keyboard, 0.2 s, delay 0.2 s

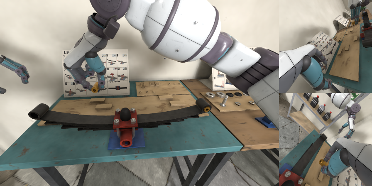R -155 169 334, 7 96 26, -99 9 -6, 5, tips 20 40 154, 24 75 155, 9 56 79. L -529 199 403, 19 97 18, -69 26 -68, 57, tips 21 -19 153, 30 -97 155, 6 -96 155. Base. Head -4 31. Camera 383, 0 52 86, 100 0 0

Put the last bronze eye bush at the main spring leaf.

R> a35 f3 s24 e1 x5 L> x1
